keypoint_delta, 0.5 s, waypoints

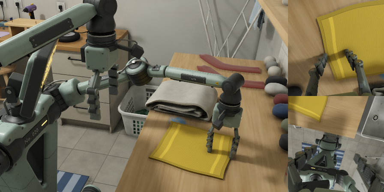R -89 361 621, 0 100 0, -23 0 -97, 116. L 269 608 765, 0 100 0, -92 0 39, 60. Camera 629, 1 47 88, 100 -2 0

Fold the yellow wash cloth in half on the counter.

R501500500500500500500500500 L497506501517500494483500509
